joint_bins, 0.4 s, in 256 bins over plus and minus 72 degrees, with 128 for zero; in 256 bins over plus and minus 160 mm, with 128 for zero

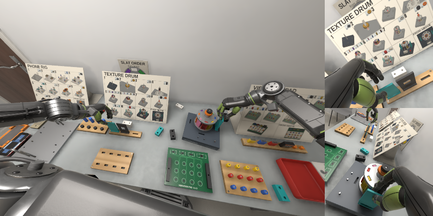R joints 72 46 -74 71 119 -77 -59, 508 -205 148, -18 11 -98, 15 99 8, 0, tips 15 38 124, 24 53 126, 7 53 125, -11 43 56, -22 42 51. L joints 26 109 -54 132 51 -29 66, 347 383 140, 1 -15 -99, -99 -11 0, 25, tips 15 -27 124, 24 -67 125, 6 -67 125, -10 -40 66, -21 -39 60. Torso joints 443. Base. Camera 98 20 610, 64 16 -75, 25 -97 0

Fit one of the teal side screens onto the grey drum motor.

127 128 128 128 128 129 127 0 128 128 128 128 128 128 128 128 128 128 128 128 128 128 128 128 128 128 128 128 128 128 68 128 128 128 128 128 128 128 128 128 128 128 128 128 128 128 128 128 128 128
